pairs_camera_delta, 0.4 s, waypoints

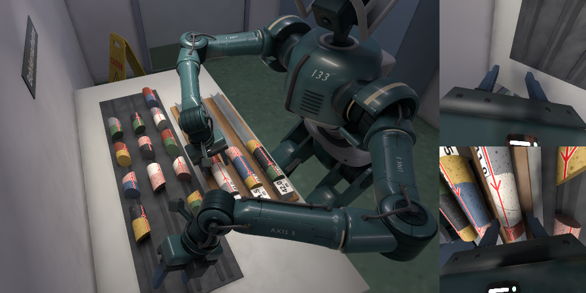R -12 61 921, 27 61 75, -88 46 -7, 56. L -97 269 609, -45 76 48, 81 11 58, 56. Base. Camera 732, -1 -72 -70

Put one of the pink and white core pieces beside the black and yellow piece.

R: position x=-25 y=-29 z=-32 rotation rx=-1.0 ry=-1.8 rz=+1.8 | L: position x=+0 y=+0 z=+0 | base forward=+0 left=+0 turn_left=+0.0
